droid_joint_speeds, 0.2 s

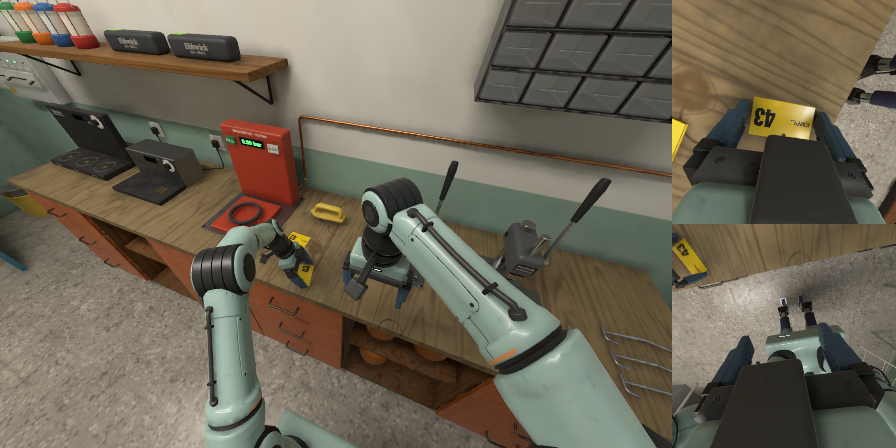R joints -50 21 0 77 -16 94 50, 292 56 313, 0 0 -100, 0 -100 0, 94. L joints 14 33 -15 85 20 57 -113, 448 320 17, 12 -40 -91, -96 -27 0, 94. Torso joints 336. Camera 31 31 746, 66 27 -70, 38 -93 0

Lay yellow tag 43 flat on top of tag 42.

[0.00, 0.00, 0.00, 0.00, 0.00, 0.00, 0.00, 0.00, 0.00, 0.00, 0.00, -0.02, -0.02, 0.03, -0.03, 0.20, 0.000]
